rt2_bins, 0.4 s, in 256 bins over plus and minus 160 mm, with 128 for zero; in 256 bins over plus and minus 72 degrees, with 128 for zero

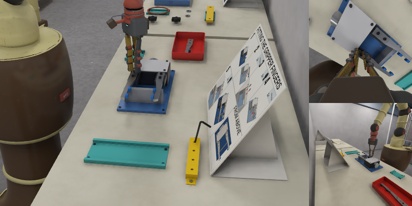R 454 75 92, 0 -1 -100, 79 -62 0, 14. Base. Camera 984 -1097 691, -32 80 -50, 93 36 -1

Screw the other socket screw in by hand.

0 125 128 128 128 128 199 228 128 128 128
